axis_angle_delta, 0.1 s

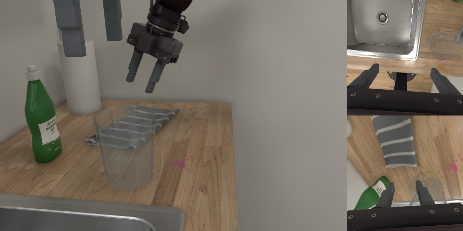R 548 -309 175, 40 3 -92, -87 32 -37, 45. L 512 -6 315, 0 0 -100, 0 -100 0, 110. Camera 361 350 360, 16 -92 -37, -99 -16 -3

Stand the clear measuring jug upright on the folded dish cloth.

right position: -1.7 5.3 0.1; rotation: 0.94 0.30 0.18 9.6
left position: 0.0 0.0 0.0
